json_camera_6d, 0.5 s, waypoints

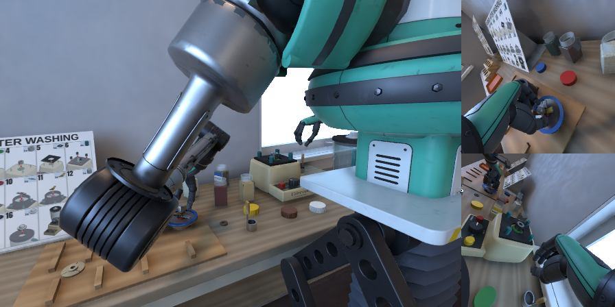R 311 -47 958, -23 94 25, -97 -24 0, 10, tips 15 35 124, 21 59 125, 4 60 125, -12 60 122, -27 62 109. L -138 144 625, 3 97 23, 100 -1 -7, 16, tips 15 -25 125, 15 -69 125, 7 -43 74, -10 -40 66, -22 -39 60. Base. Camera 343, -3 -97 -24
{"right": {"position": [0.311, -0.047, 0.958], "rotation": [-0.061, 0.242, -0.968, -0.970, -0.241, 0.001], "gripper": 0.010, "thumb": [0.015, 0.035, 0.124], "index": [0.021, 0.059, 0.125], "middle": [0.004, 0.060, 0.125], "ring": [-0.012, 0.060, 0.122], "little": [-0.027, 0.062, 0.109]}, "left": {"position": [-0.138, 0.144, 0.625], "rotation": [0.060, -0.232, 0.971, 0.998, -0.012, -0.065], "gripper": 0.016, "thumb": [0.015, -0.025, 0.125], "index": [0.015, -0.069, 0.125], "middle": [0.007, -0.043, 0.074], "ring": [-0.010, -0.040, 0.066], "little": [-0.022, -0.039, 0.060]}, "base": [0.000, 0.000, 0.000]}

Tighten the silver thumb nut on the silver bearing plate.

{"right": {"position": [0.311, -0.046, 0.958], "rotation": [-0.061, 0.241, -0.969, -0.971, -0.241, 0.002], "gripper": 0.010, "thumb": [0.015, 0.035, 0.124], "index": [0.021, 0.059, 0.125], "middle": [0.004, 0.059, 0.125], "ring": [-0.012, 0.060, 0.122], "little": [-0.027, 0.061, 0.109]}, "left": {"position": [-0.139, 0.146, 0.625], "rotation": [0.060, -0.234, 0.970, 0.998, -0.014, -0.065], "gripper": 0.008, "thumb": [0.015, -0.031, 0.124], "index": [0.015, -0.065, 0.125], "middle": [0.007, -0.043, 0.074], "ring": [-0.010, -0.040, 0.066], "little": [-0.021, -0.039, 0.059]}, "base": [0.000, 0.000, 0.000]}
